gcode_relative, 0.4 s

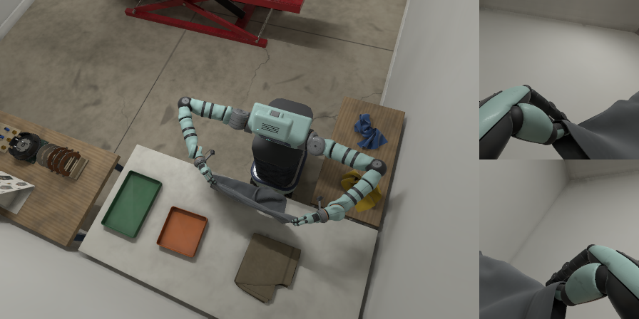R 525 -194 288, 48 75 -45, 46 23 86, 0, tips 13 35 104, 18 41 105, 3 38 105. L 569 236 289, 47 -75 -46, -46 24 -86, 0, tips 14 -38 104, 18 -42 105, 3 -36 104. Base. Camera 780 188 1580, -30 -22 -93, -37 92 -10

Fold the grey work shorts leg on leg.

G4 P0
